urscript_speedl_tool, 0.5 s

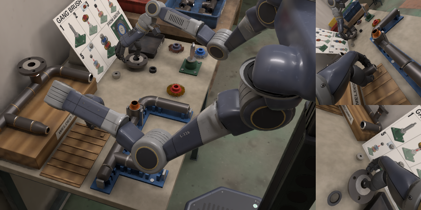R -97 838 1155, 0 100 0, -96 0 -30, 30, tips 16 30 123, 21 73 125, 4 76 125, -12 93 122, -28 82 110. L -191 815 759, 0 100 0, -41 0 -91, 28, tips 14 -26 124, 23 -67 125, 6 -71 126, -10 -43 55, -22 -42 51. Base. Camera 880, 2 69 72, 100 -2 0

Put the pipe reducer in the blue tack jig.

speedl(in_tool([0.000, 0.000, 0.000, 0.00, 0.00, 0.00]), a=5) # right
rq_move(13) # right
set_thumb([0.000, -0.073, 0.003]) # right
set_index([0.000, 0.053, 0.001]) # right
set_middle([0.000, 0.042, 0.001]) # right
set_ring([0.000, 0.011, 0.000]) # right
set_little([0.000, 0.045, -0.007]) # right
speedl(in_tool([0.000, 0.000, 0.000, 0.00, 0.00, 0.00]), a=5) # left
rq_move(219) # left
set_thumb([0.000, 0.000, 0.000]) # left
set_index([0.000, 0.000, 0.000]) # left
set_middle([0.000, 0.000, 0.000]) # left
set_ring([0.000, 0.000, 0.000]) # left
set_little([0.000, 0.000, 0.000]) # left
set_base([0.000, 0.000, 0.000])
